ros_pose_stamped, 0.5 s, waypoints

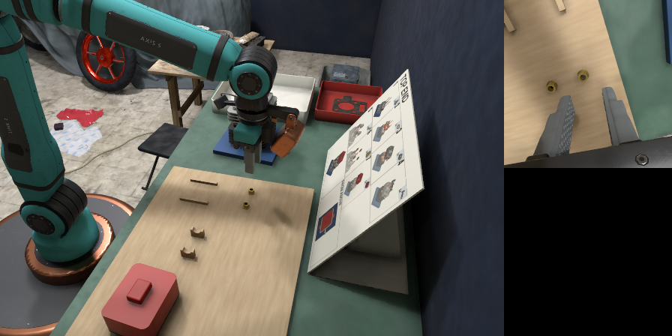R 616 -155 878, 0 1 -100, 45 89 1, 30. Camera 543 -861 1442, 8 77 -63, 100 -10 0
pose: {position: {x: 0.6164, y: -0.1551, z: 0.8777}, orientation: {x: -0.230, y: -0.973, z: -0.005, w: 0.002}}
gripper: {position: 0.0304}

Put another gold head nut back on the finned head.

pose: {position: {x: 0.6123, y: -0.1599, z: 0.8062}, orientation: {x: -0.172, y: -0.985, z: 0.001, w: 0.000}}
